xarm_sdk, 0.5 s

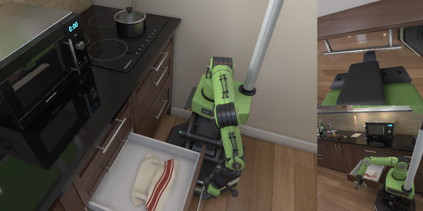R 452 79 20, 13 -27 -95, -99 -4 -13, 0. Camera 1022 69 1142, -66 -26 -70, -35 93 -1
arm.set_servo_cartesian([452.2, 79.3, 20.0, -172.3, -15.8, -89.8])
arm.set_gripper_position(0)

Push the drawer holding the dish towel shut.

arm.set_servo_cartesian([453.3, -37.8, 20.0, -172.7, -20.9, -90.0])
